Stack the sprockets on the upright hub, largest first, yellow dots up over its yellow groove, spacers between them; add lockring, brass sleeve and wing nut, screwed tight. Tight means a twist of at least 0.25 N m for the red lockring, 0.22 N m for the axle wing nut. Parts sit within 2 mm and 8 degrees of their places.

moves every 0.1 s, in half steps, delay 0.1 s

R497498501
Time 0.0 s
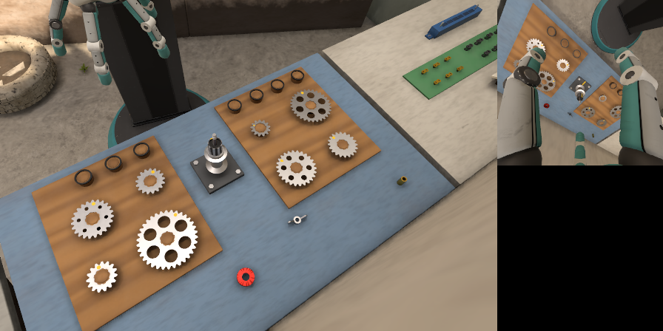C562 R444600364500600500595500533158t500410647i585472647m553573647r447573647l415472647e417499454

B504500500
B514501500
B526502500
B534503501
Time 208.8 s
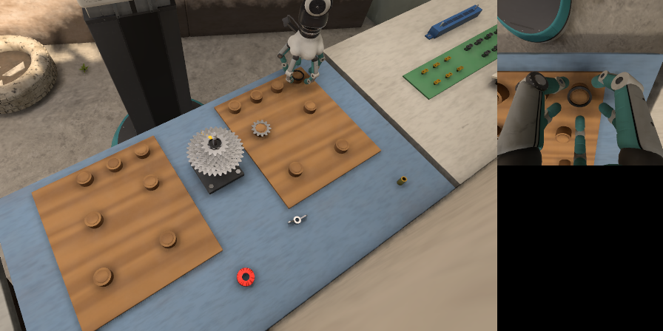C562 R547688435500600500593500464064t500460647i539487646m524533647r476533647l461487647e493538444

Rt500505500i490503500m496495500r504495500l507502500
Rt500505500i495501500m497496500r503496500l505501500
Rt500502499m499498499r501498499l502500499
Rt500504498i497501498m497496498r503496498l505502498
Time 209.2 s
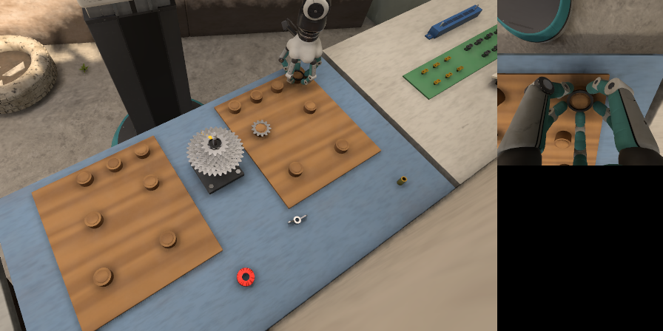C562 R546690435500600500593500464045t500470647i528491647m518525647r482525647l471491647e494540444

Rt500501500i498501500m499498500r501498500l502501500
Rt500502499i496502498m498498499r502497499l503501499
Rt500503499m498497499
hold
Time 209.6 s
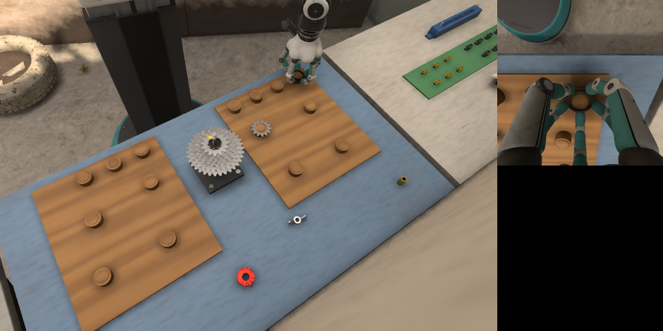C562 R546690435500600500593500464041t500472646i527491646m517523646r483523646l473491646e494540444

Ri497500499l503501499
hold
hold
R499484502
R496470499
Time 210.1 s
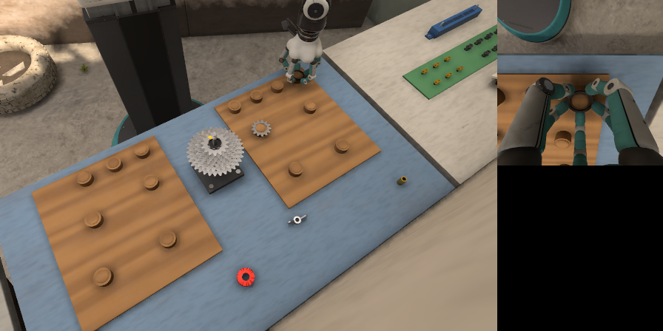C562 R546690435500600500593500464040t500473646i526491646m516523646r483523646l474491646e494540444

R484456484
R470448464
R455446442
R444452425
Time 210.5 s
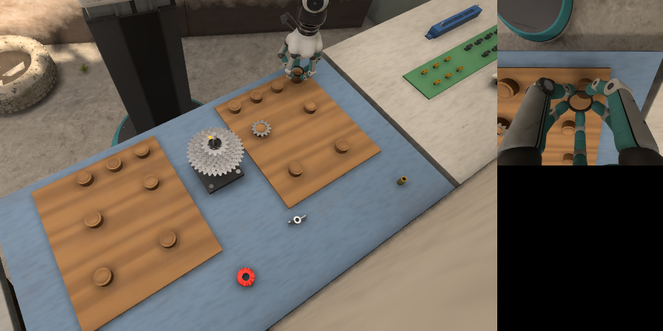C562 R544682432500600500593500464040t500473646i526491646m516523646r483523646l474491646e489533443

R436456418
R436458418
R436458418
R436458418
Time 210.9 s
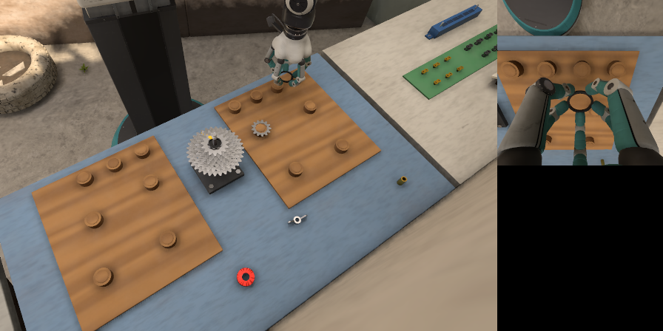C562 R531672415501600500593499464040t500473646i526491646m516523646r483523646l474491646e479524434

R436456418
R436456418
R434458417
R436458418
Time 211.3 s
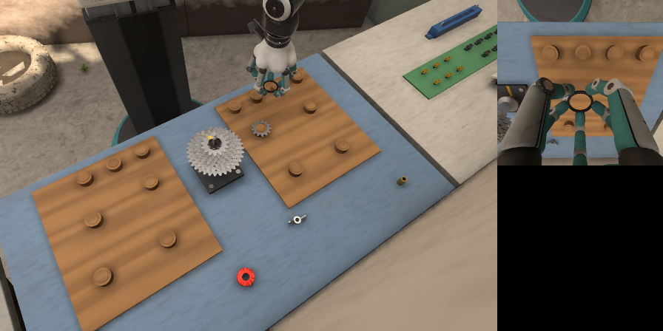C562 R518663397501600500593500464040t500473646i526491646m516523646r483523646l474491646e467517427

R436456418
R436456418
R436458418
R436460418t500502500i498501500m498498499r503497499
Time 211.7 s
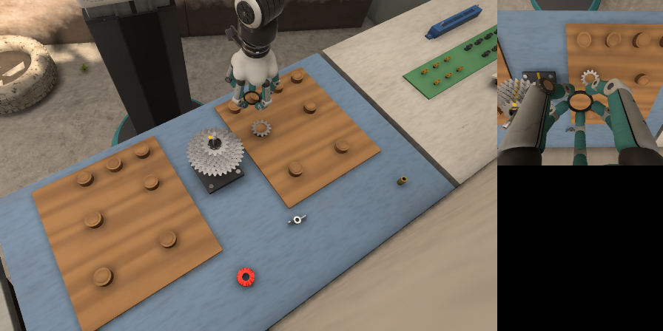C562 R505655379501600500593500464040t500473646i526491646m516523646r483523646l474491646e457513422

R435464415
R435472415
R439490425
R451512440
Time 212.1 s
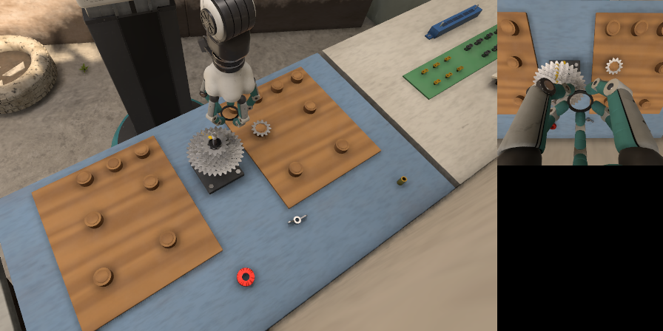C562 R491647361501600500593500464040t500472646i527491647m516523646r484523646l474491646e448512417

R468542463
R485562482
R493556495
R497536501
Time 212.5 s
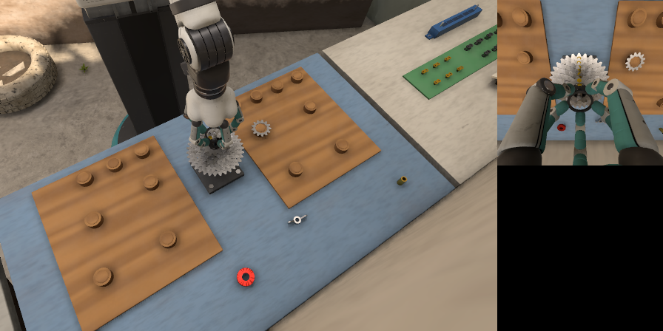C562 R484655351500600500593500464040t500472647i527491647m516523646r484523646l474491646e448517409

R497516503
hold
hold
hold
